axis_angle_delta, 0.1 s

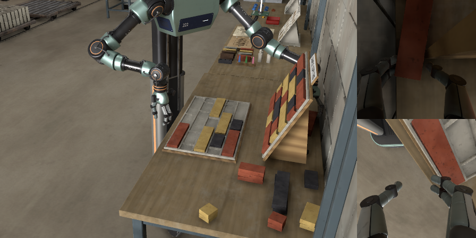R 287 -359 954, 0 0 -100, 100 1 0, 59, tips 0 -39 145, 12 37 146, -12 38 146. L 638 345 885, 27 -32 -91, -86 -50 -9, 56, tips 0 28 146, 12 -43 148, -12 -48 147. Base. Camera 1508 -1291 1791, -67 57 -48, 65 76 0

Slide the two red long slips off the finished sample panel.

right position: 0.0 0.0 0.0; rotation: 0.93 -0.35 -0.11 0.1; gripper: 5.9; thumb: 0.0 0.0 0.0; index: 0.0 0.0 0.0; middle: 0.0 0.0 0.0
left position: -0.2 -0.2 -0.1; rotation: -0.35 0.66 -0.67 0.2; gripper: 3.1; thumb: 0.0 -2.3 -0.6; index: 0.0 1.6 -0.1; middle: 0.0 1.1 0.3
base: 0.0 0.0 0.0
